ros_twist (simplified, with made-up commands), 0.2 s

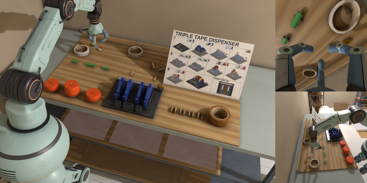R 642 15 99, 4 0 -100, 97 25 4, 44, tips 0 -30 132, 25 15 133, -26 15 133. Base. Camera -607 -635 1035, 69 21 -69, 32 -95 3

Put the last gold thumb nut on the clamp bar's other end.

twist: {linear: {x: 0.085, y: 0.079, z: -0.025}, angular: {x: 0.02, y: -0.17, z: 0.04}}
gripper: {position: 0.044}
thumb: {thumb_x: 0.000, thumb_y: 0.000, thumb_z: 0.000}
index: {index_x: 0.000, index_y: 0.000, index_z: 0.000}
middle: {middle_x: 0.000, middle_y: 0.000, middle_z: 0.000}
cmd_vel: {linear: {x: 0.000, y: 0.000}, angular: {z: 0.00}}
